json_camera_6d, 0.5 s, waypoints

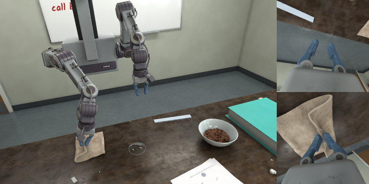R -243 228 802, -22 89 40, -93 -8 -35, 3. L 16 -1 860, 6 87 48, -96 18 -20, 24. Base. Camera 601, -6 -87 -48
{"right": {"position": [-0.243, 0.228, 0.802], "rotation": [0.280, 0.456, -0.845, -0.933, -0.076, -0.351], "gripper": 0.003}, "left": {"position": [0.016, -0.001, 0.860], "rotation": [0.266, 0.453, -0.851, -0.962, 0.183, -0.204], "gripper": 0.024}, "base": [0.000, 0.000, 0.000]}

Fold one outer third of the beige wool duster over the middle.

{"right": {"position": [-0.236, 0.218, 0.800], "rotation": [0.280, 0.454, -0.846, -0.941, -0.044, -0.336], "gripper": 0.024}, "left": {"position": [0.016, -0.001, 0.860], "rotation": [0.266, 0.453, -0.851, -0.962, 0.183, -0.204], "gripper": 0.024}, "base": [0.000, 0.000, 0.000]}
